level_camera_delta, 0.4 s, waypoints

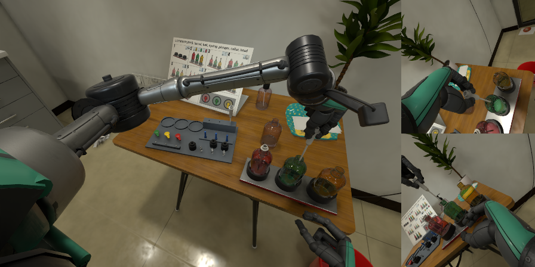R 236 485 158, -51 14 85, 86 0 51, 15, tips 15 32 124, 23 61 125, 6 62 125, -10 40 66, -22 39 60. L 253 310 298, 3 100 8, -91 6 -42, 6, tips 14 -33 125, 25 -53 126, 7 -55 125, -10 -41 61, -22 -40 55. Base. Head 27 39. Camera 1302, -4 71 71, 100 5 0

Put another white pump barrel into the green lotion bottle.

R500500500500500500501t500500500i500500500m500500499r500501500l500500500 L499550500500500500494t503495499i498505498m500501500r500500500l500500500 B500500500
